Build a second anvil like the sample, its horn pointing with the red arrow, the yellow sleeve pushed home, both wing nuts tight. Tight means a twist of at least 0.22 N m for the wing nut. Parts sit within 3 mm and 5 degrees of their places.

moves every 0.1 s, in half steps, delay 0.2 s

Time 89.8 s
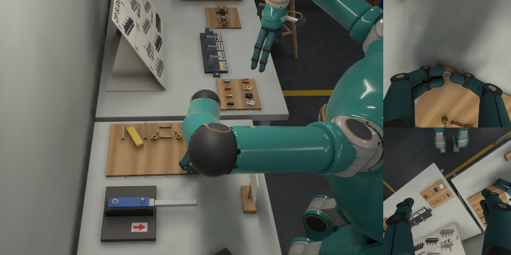C544 R557680517500600500453500412126t500425646i512574647m488574647e585651579 L512738460500600500412500453007t500513629i512488630m488489630e512648393

Lt500501500i500505500m500505500
Li500506500m500505500
Lt500498499i500501499m500502499
Lt500495498i500502498m500502498
hold
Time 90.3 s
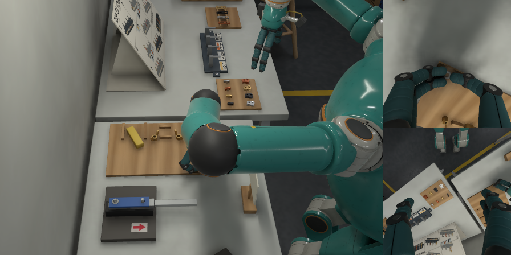C544 R557680517500600500453500412126t500425646i512574647m488574647e585651579 L512738461500600500412500453004t500514630i512492631m488492631e513648393

hold
L501504498
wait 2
L501500498
L500496500
L500490500
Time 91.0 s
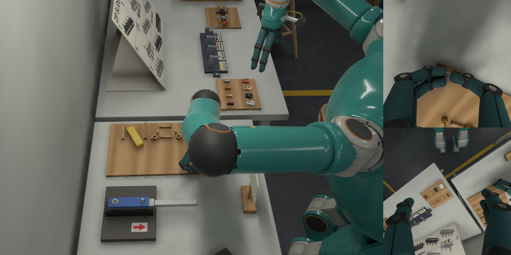C544 R557680517500600500453500412126t500425646i512574647m488574647e585651579 L512738460500600500412500453004t500513630i512491631m488492631e513648393

L500486500
L500486500
L500490500
hold
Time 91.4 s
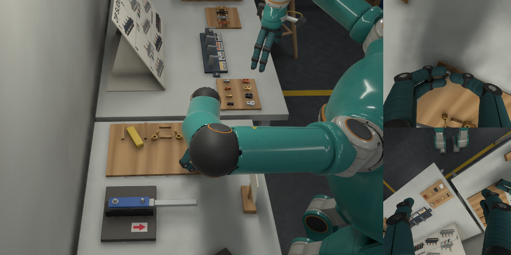C544 R557680517500600500453500412126t500425646i512574647m488574647e585651579 L512736460500600500412500453004t500513630i512491631m488492631e513647392

hold
L500500500
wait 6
L499490497
L498478495
L493468489
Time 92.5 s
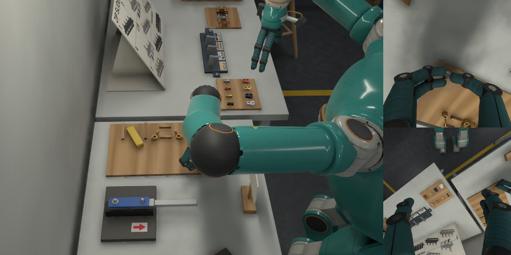C544 R557680517500600500453500412126t500425646i512574647m488574647e585651579 L512735460500600500412500453004t500513630i512491631m488492631e513647392

L487464483
L480466478
L476470477500496500500
L472474476498494499500
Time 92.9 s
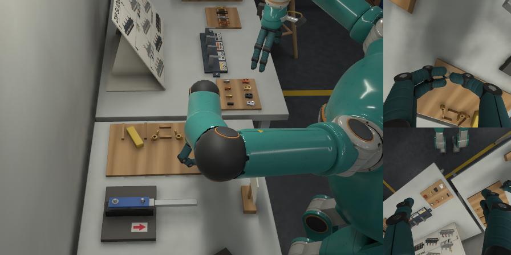C544 R557680517500600500453500412126t500425646i512574647m488574647e585651579 L510728457500600500412500453004t500513630i512491631m488492631e517645386

L469478473498494499500
L467482472500492500500e515498475
L467486472500492500500e514498477
L467488472500492500500e511504480
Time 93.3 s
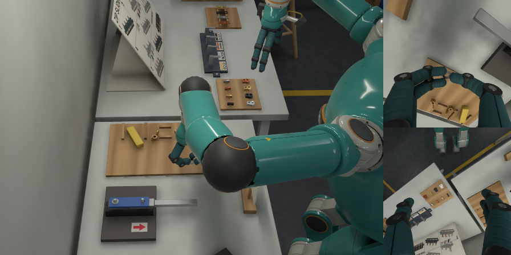C544 R557680517500600500453500412126t500425646i512574647m488574647e585651579 L504723452500600500413500450004t500513630i512491631m488492631e519646381

L466490469500492500500e510504482
L464494469500492500500
L466496469500492500500
L467500467499492502500
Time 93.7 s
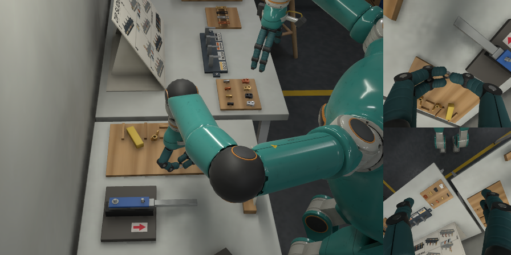C544 R557679517500600500453500412126t500425646i512574647m488574647e585651579 L496720445500600500417501444004t500513630i512491631m488492631e522646376

L466500469499492502500
L467500467498494499500
L467500467498494499500
L469502468499492502500
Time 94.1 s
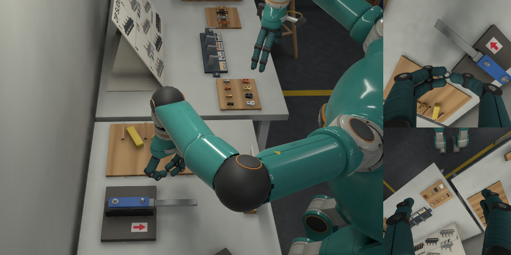C544 R557680517500600500453500412126t500425646i512574647m488574647e585651579 L489719439500600500420500440004t500513630i512491631m488492631e524647373

L469504468499494502500
L467504466500496500500
L469506466
L474510472500498500500
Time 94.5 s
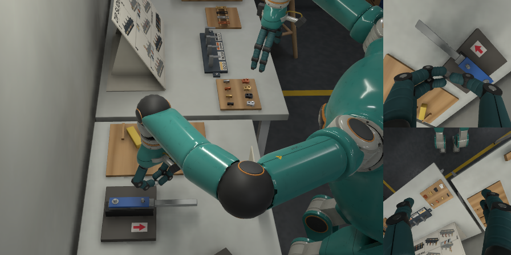C544 R557680517500600500453500412126t500425646i512574647m488574647e585651579 L482720431500600500423500436004t500513630i512491631m488492631e525649371

L478512478
L484512484
L491510490
L496506494
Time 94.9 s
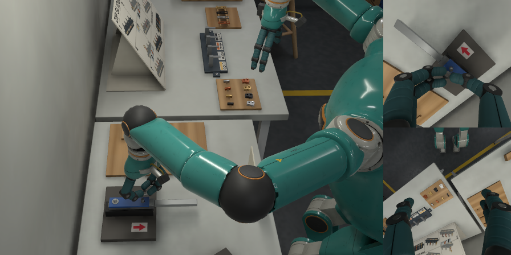C544 R557680517500600500453500412126t500425646i512574647m488574647e585651579 L476722425500600500424500435004t500513630i512491631m488492631e525650370

L501504498
L502504501
L500504500
hold
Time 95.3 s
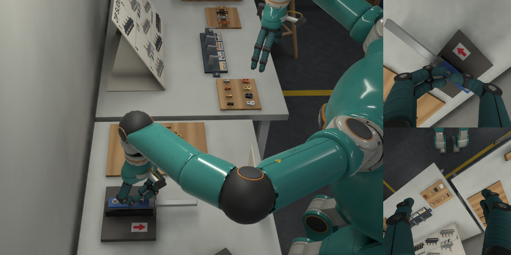C544 R557680517500600500453500412126t500425646i512574647m488574647e585651579 L475723424500600500424500435004t500513630i512491631m488492631e525650370

hold
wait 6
L502502501
L504502501
L502502501
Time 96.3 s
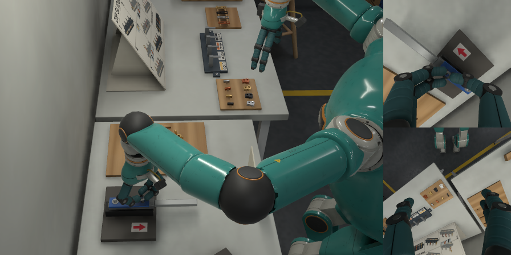C544 R557680517500600500453500412126t500425646i512574647m488574647e585651579 L475724424500600500424500435004t500513630i512491631m488492631e525651370

L500502500
hold
hold
hold
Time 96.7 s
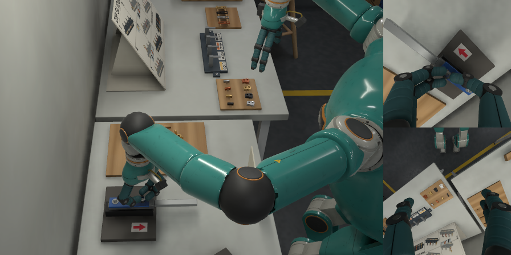C544 R557680517500600500453500412126t500425646i512574647m488574647e585651579 L476724424500600500424500435004t500513630i512491631m488492631e525651370

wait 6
L502502501
hold
L500502500
L498502499
L500502500
hold
